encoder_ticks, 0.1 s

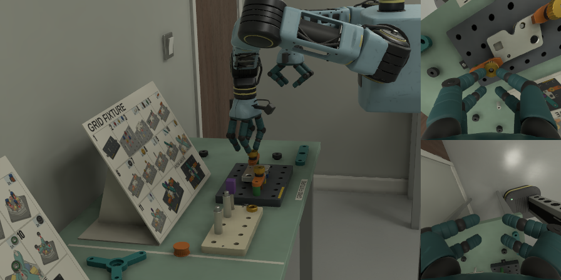R joints 95 92 -92 130 92 -92 -128, 349 -348 150, 0 0 -100, -97 25 0, 30, tips 19 -23 109, 19 23 109, -19 23 109, -19 -22 109. L joints 114 25 -124 110 -76 62 138, 410 73 89, 0 0 -100, 45 89 0, 15, tips 19 16 131, 19 -15 131, -19 -15 131, -19 15 131. Torso joints 728. Base. Camera 89 1582 596, 26 -92 -30, -97 -25 -5
3131,3095,1000,3524,3093,999,596,30,19,-23,109,19,23,109,-19,23,109,-19,-22,109,3344,2329,639,3300,1189,2751,3622,15,19,16,131,19,-15,131,-19,-15,131,-19,15,131,728,0,0,2048

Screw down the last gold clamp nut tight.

3131,3092,1000,3521,3094,999,597,30,19,-23,109,19,24,109,-19,23,108,-19,-22,109,3328,2325,639,3297,1174,2747,3544,0,19,12,131,19,-11,131,-19,-11,131,-19,11,131,728,0,0,2048
